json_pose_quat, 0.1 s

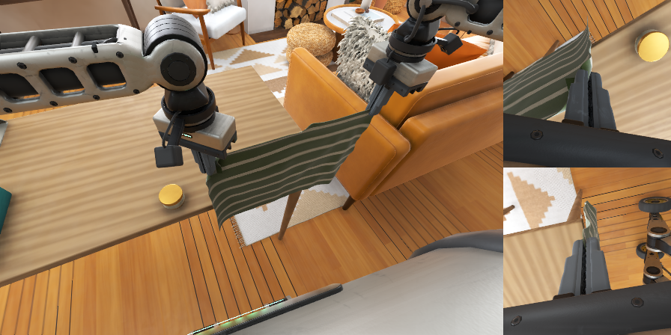R 405 -398 210, 0 0 -100, -99 -11 0, 2. L 363 -13 199, -1 0 -100, 63 78 -1, 2. Base. Head -17 54. Camera 109 -22 531, 56 -17 -81, -29 -96 0
{"right": {"position": [0.405, -0.398, 0.210], "rotation": [0.000, 0.744, -0.668, 0.000], "gripper": 0.002}, "left": {"position": [0.363, -0.013, 0.199], "rotation": [0.002, -0.335, -0.942, 0.002], "gripper": 0.002}, "base": [0.000, 0.000, 0.000], "head": [-0.299, 0.949]}

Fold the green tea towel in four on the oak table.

{"right": {"position": [0.421, -0.395, 0.207], "rotation": [0.000, 0.745, -0.668, 0.001], "gripper": 0.000}, "left": {"position": [0.378, -0.011, 0.196], "rotation": [0.001, -0.335, -0.942, 0.002], "gripper": 0.000}}
